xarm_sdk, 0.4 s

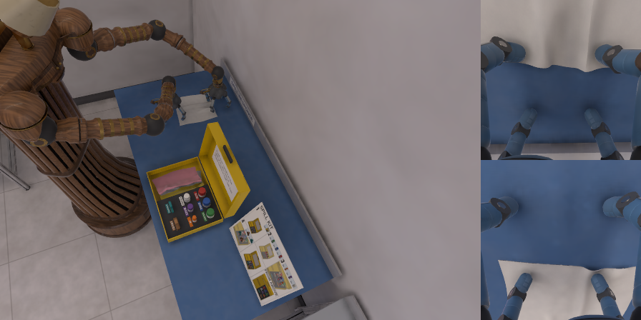R 428 359 840, -3 -2 -100, 32 95 -3, 147, tips 0 -83 179, 82 0 179, 0 83 179, -80 1 179. L 719 501 841, 4 2 -100, -94 33 -3, 117, tips 0 71 179, 72 0 179, 0 -66 178, -66 0 178. Base. Camera 793 -830 2392, 6 50 -86, 99 7 11
right.set_servo_cartesian([427.8, 359.1, 840.1, -178.5, -1.5, 161.1])
right.set_gripper_position(638)
right.move_thumb(0.0, -83.0, 179.3)
right.move_index(81.9, -0.1, 179.2)
right.move_middle(0.2, 83.3, 178.6)
right.move_ring(-80.2, 1.0, 178.7)
left.set_servo_cartesian([719.3, 500.6, 840.7, -178.1, 1.9, -109.1])
left.set_gripper_position(510)
left.move_thumb(0.0, 70.6, 179.0)
left.move_index(72.3, 0.2, 178.8)
left.move_middle(0.2, -66.3, 178.3)
left.move_ring(-66.2, 0.2, 178.3)
base.move(0.0, 0.0, 0.0)

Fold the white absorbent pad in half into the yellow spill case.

right.set_servo_cartesian([427.6, 363.1, 851.7, -178.4, -1.8, 161.1])
right.set_gripper_position(599)
right.move_thumb(0.0, -78.0, 179.3)
right.move_index(77.9, -0.1, 179.2)
right.move_middle(0.5, 75.9, 179.6)
right.move_ring(-76.3, -0.3, 179.3)
left.set_servo_cartesian([716.6, 501.9, 852.8, -177.9, 2.2, -109.1])
left.set_gripper_position(499)
left.move_thumb(0.0, 69.1, 178.0)
left.move_index(68.3, 0.2, 178.7)
left.move_middle(0.2, -66.8, 178.1)
left.move_ring(-67.2, 0.2, 179.3)
